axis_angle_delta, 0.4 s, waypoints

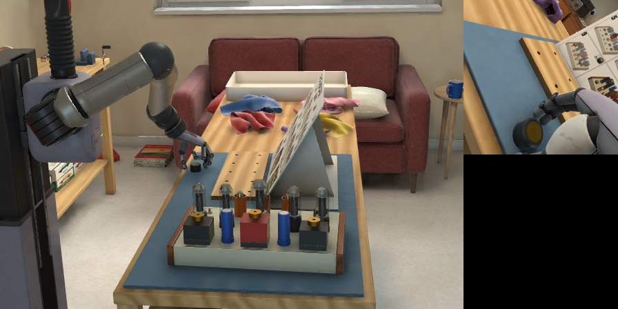R 337 213 27, 0 0 -100, 94 35 0, 46, tips 12 10 104, 20 68 105, 5 69 105, -8 34 56. Base. Camera 707 -1753 718, -13 94 -31, 99 12 -3

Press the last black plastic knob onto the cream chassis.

position: -0.1 0.1 -0.3; rotation: 0.79 -0.57 -0.23 0.1; gripper: 4.7; thumb: 0.0 0.0 0.0; index: 0.0 0.0 0.0; middle: 0.0 0.0 0.0; ring: 0.0 0.0 0.0
base: 0.0 0.0 0.0
